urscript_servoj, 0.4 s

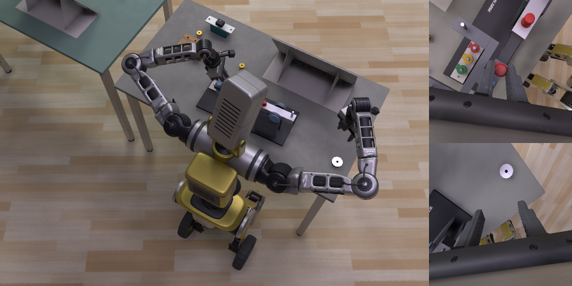R joints 144 69 -126 105 -69 100 62, 379 -360 274, 0 0 -100, -50 -87 0, 54. L joints 124 67 -101 123 -63 75 -12, 367 181 274, 16 -39 -90, -93 -37 0, 18. Torso joints 360. Base. Camera -574 -327 1826, 38 23 -90, 50 -86 -1
servoj([2.5118, 1.2116, -2.1969, 1.8393, -1.2106, 1.7502, 1.0863]) # right
rq_move(129) # right
servoj([2.1622, 1.1735, -1.7603, 2.1490, -1.0994, 1.3126, -0.2032]) # left
rq_move(212) # left
set_torso([0.360])
set_base([0.000, 0.000, 0.0000])

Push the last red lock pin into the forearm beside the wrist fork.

servoj([2.5119, 1.2108, -2.1969, 1.8373, -1.2098, 1.7507, 1.0852]) # right
servoj([2.1941, 1.2355, -1.7247, 2.1348, -1.0541, 1.4000, -0.2468]) # left
rq_move(254) # left
set_base([0.000, 0.000, -0.0002])
